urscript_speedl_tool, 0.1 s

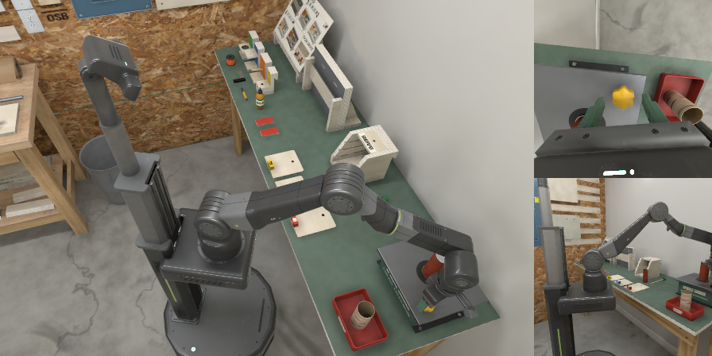R 507 1119 414, 0 100 1, -88 0 -47, 66. Base. Camera 1288, 1 79 62, 100 -2 0

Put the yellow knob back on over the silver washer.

speedl(in_tool([0.003, 0.001, 0.080, -0.03, 0.03, 0.00]), a=5)
rq_move(103)
set_base([0.000, 0.000, 0.00])
